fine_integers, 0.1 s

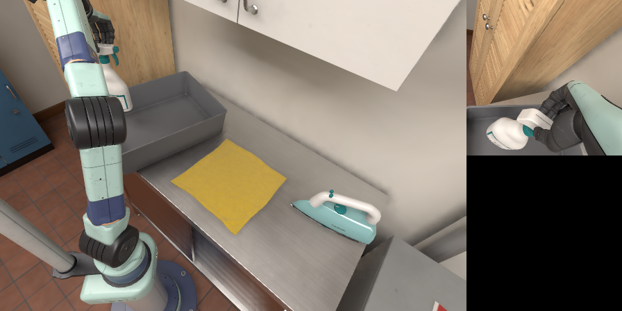R -54 547 382, 0 0 -100, 6 100 0, 18, tips 15 31 124, 20 64 125, 4 64 125, -13 62 122, -27 61 110. Camera 290 -301 807, 12 64 -76, 99 -9 8
-5382,54698,38167,881,31389,55,1826,1465,3068,12412,1992,6427,12549,352,6363,12504,-1301,6204,12160,-2684,6051,10952

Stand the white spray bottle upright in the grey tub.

-6019,55649,33267,882,31404,102,374,1536,5690,11401,1989,4671,11889,402,5623,12200,-1201,5904,12060,-2688,6045,10954
